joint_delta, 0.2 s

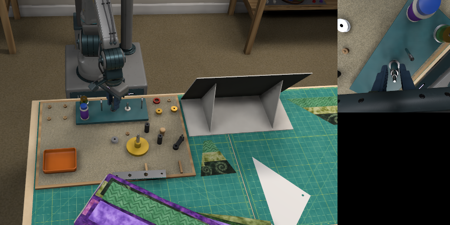R joints 3 -1 13 133 0 48 59, 372 56 63, 0 0 -100, -76 -65 0, 23. Torso joints 460. Base. Camera 1443 -17 1223, -65 18 -74, 16 98 9

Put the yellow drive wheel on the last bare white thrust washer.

R502472495463507565489500 B500500500
